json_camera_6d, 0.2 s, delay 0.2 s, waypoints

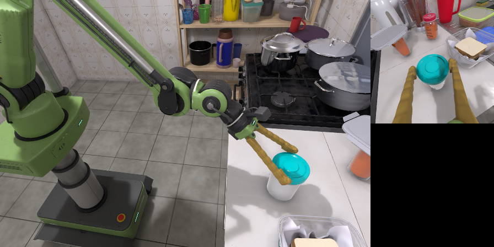R 264 105 552, 75 66 9, -47 62 -62, 89. Camera 594, -7 -72 -69
{"arm": {"position": [0.264, 0.105, 0.552], "rotation": [0.463, -0.425, -0.778, -0.473, 0.625, -0.622], "gripper": 0.089}}

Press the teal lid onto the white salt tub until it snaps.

{"arm": {"position": [0.264, 0.105, 0.553], "rotation": [0.467, -0.421, -0.778, -0.472, 0.624, -0.622], "gripper": 0.096}}
